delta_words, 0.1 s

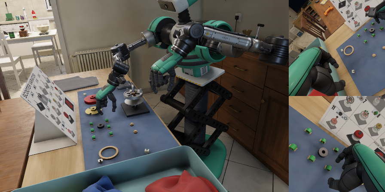R -210 504 924, 7 100 1, -95 7 -29, 27, tips 15 18 124, 15 76 125, 7 43 74, -10 40 66, -22 40 59. L 43 314 716, 0 100 0, 98 0 22, 20, tips 15 -22 124, 15 -71 125, 6 -43 74, -10 -40 66, -21 -39 60. Base. Camera 572, -3 43 90, 100 6 0

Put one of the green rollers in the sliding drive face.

R left 8 down 12 near 7 cw 2 tipleft 1 open 1t500500500m500500500r500500500l500500500 L right 0 tipaway 0 close 1t500500500i500500500m500500500r500499499l500500500 B500500500
